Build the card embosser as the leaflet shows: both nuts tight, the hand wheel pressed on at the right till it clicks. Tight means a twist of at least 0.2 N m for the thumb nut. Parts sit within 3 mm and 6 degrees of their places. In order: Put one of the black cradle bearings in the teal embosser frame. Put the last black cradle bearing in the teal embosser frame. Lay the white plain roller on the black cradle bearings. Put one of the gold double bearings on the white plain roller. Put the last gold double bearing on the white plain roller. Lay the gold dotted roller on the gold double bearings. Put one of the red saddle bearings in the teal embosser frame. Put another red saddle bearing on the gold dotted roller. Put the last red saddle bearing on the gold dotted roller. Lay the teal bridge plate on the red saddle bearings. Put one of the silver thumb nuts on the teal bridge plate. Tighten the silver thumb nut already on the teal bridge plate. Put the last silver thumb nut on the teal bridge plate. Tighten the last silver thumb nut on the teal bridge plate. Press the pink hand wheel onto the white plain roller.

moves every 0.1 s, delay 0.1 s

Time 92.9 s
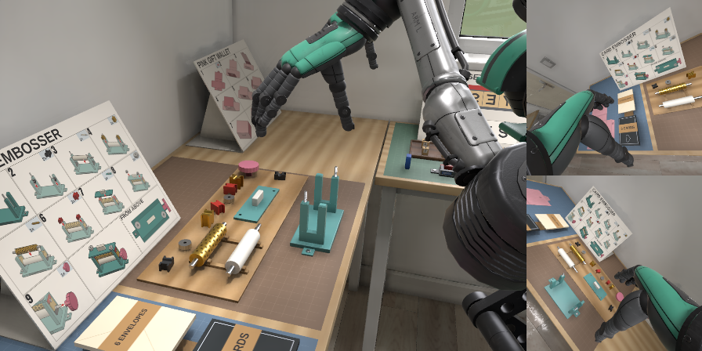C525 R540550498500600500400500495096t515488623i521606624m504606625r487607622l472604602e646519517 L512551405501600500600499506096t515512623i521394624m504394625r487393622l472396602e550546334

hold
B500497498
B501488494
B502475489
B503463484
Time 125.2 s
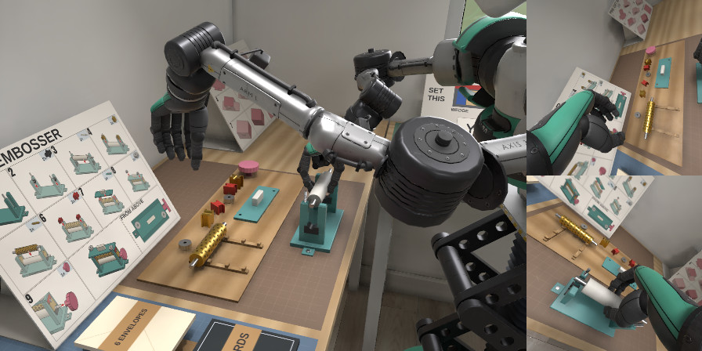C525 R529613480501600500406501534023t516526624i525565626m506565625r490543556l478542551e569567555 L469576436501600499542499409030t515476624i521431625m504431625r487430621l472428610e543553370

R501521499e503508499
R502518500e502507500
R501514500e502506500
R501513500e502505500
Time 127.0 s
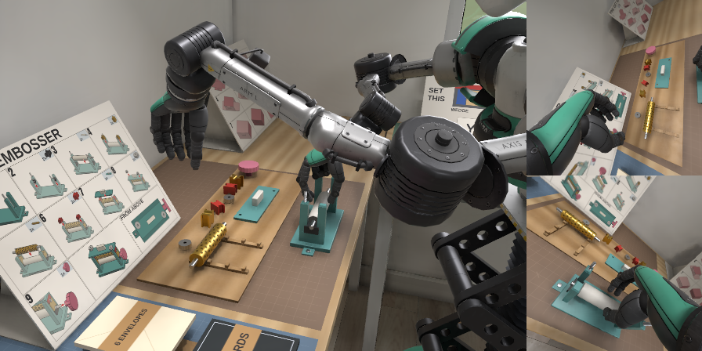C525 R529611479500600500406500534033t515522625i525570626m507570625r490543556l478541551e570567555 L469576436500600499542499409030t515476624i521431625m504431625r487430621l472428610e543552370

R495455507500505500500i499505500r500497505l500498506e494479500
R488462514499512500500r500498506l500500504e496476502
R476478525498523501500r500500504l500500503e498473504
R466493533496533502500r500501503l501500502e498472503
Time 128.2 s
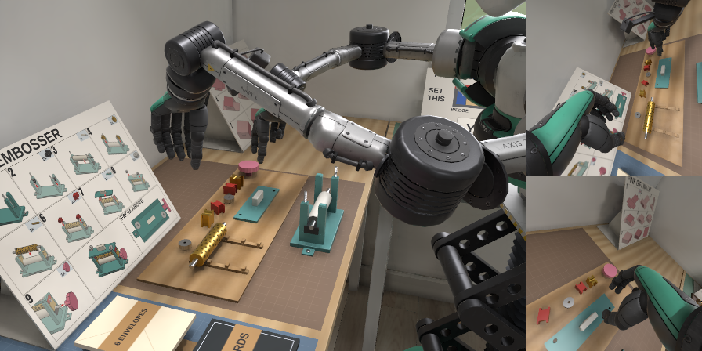C525 R494606515486599499496501600040t515519624i524575626m507574625r490541566l478539559e563551551 L469576436500600499542499409030t515476624i521431625m504431625r487430621l472428610e543552370

R469526531501532505500e484515471
R476526524501525504500
R488518514501514502500
hold
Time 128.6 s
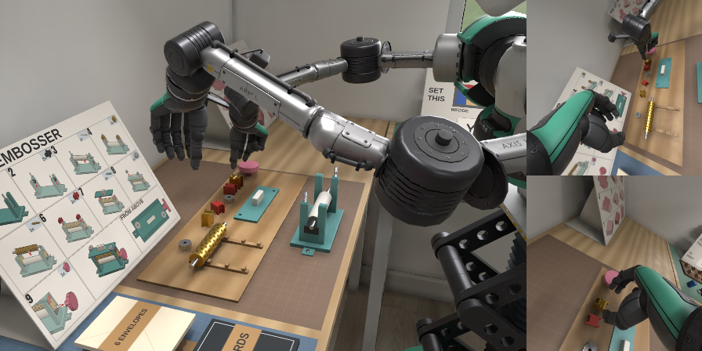C525 R483616527482598507537501593040t515519624i524575626m507574625r490541566l478539559e557557540 L469576436500600499542499409030t515476624i521431625m504431625r487430621l472428610e543552370

R499501500
R500500499
hold
hold
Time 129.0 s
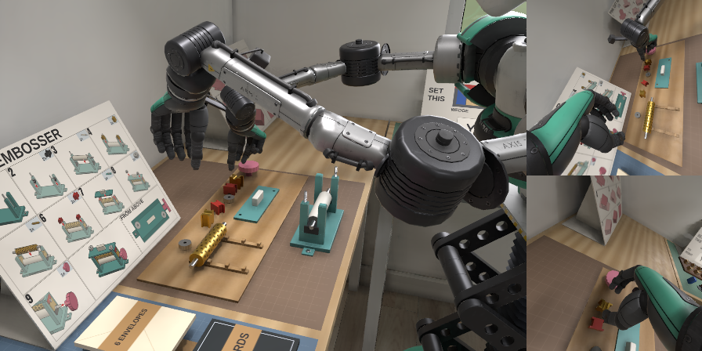C525 R482617528481598507538500592040t515519624i524575626m507574625r490541566l478539559e556558538 L469576436500600499542499409030t515476624i521431625m504431625r487430621l472428610e543552370

R501513500500501501500t500503500i500496500m500497500
R501526500t500505500i500494500m500495500
R501529500t500505500i500494500
R501521499501500500500t500501500i500498500m500499500
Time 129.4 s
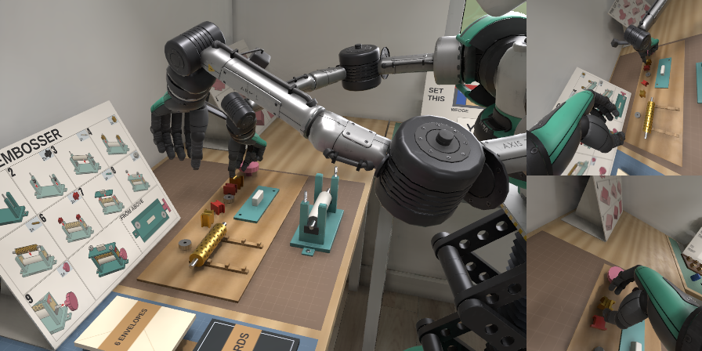C525 R482625528481598508539500592031t515523625i524569626m507570625r490541566l478539559e556562537 L469576436501600499542499409030t515476624i521431625m504431625r487430621l472428610e543552370

R501511499t500509498i499494499m499496499r500500499l501500499
R501504499t500502500i500499500m500499500r500499500l501500500
Rt500507499i500496499m500496499r500500499
Rt500498501i500502500m500500501r500500501l500500501
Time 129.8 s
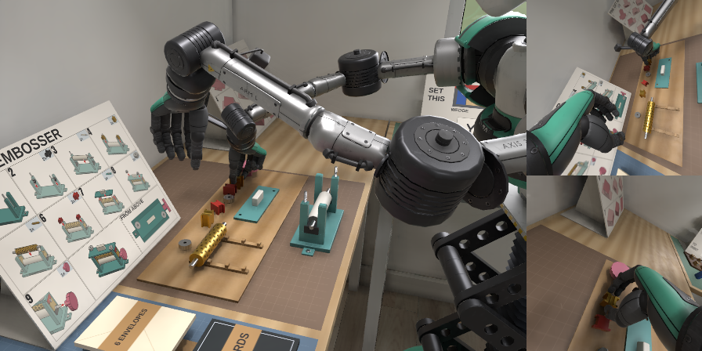C525 R483628528481598508539500592024t515528624i523566625m506567625r490540565l479539559e556563536 L469576436500600499542499409030t515476624i521431625m504431625r487430621l472428610e543552370

hold
Rt500502500i500496500m500496500
Rt500504500i500496500m500495500
Rt500505500i500495500m500495500
Rt499501500i500495500m500495500
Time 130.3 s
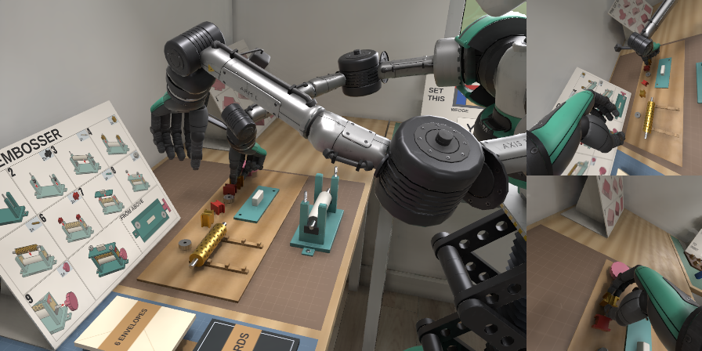C525 R483628528481598508539500592018t515530624i523563625m506563625r490540566l479539560e556563536 L469576436501600499542499409030t515476624i521431625m504431625r487430621l472428610e543552370

Rt500498500m500495500
Rt500505499i500498499m500498499
Rt501517495i499495498m500495497r500500498l500500498
Rt503528490i498492496m499491495r500500497
